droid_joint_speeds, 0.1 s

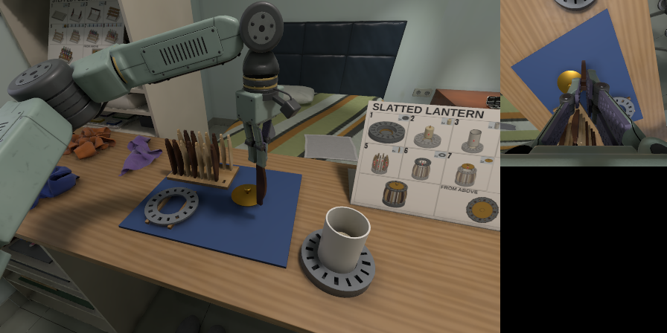R joints -19 107 75 94 72 103 45, 662 -254 996, 0 0 -100, -83 56 0, 7. Torso joints 618. Base. Camera 232 -313 1265, 81 16 -57, 17 -98 -2

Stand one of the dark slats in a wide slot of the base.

[0.33, -0.13, -0.09, 0.14, 0.10, 0.09, 1.59, 1.00, 0.000, 0.000, 0.000, 0.00]
